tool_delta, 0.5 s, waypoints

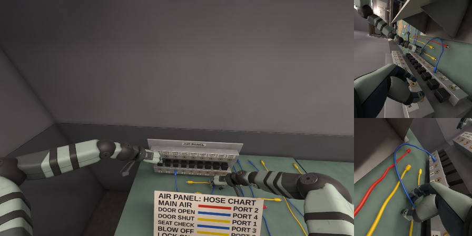R 242 760 344, 3 100 8, -94 0 35, 29, tips 13 19 105, 20 60 105, 5 61 105, -8 34 56. L -110 543 378, 5 86 50, -99 0 10, 16, tips 12 -19 104, 13 -60 106, 5 -36 62, -9 -34 55. Base. Camera 1595, 0 58 82, 100 0 0

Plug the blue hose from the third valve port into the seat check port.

R496487500500500503499t500500500i500500501r500500500 L500500500500500500499t500499500i500500500m500500500r500500500 B500500500
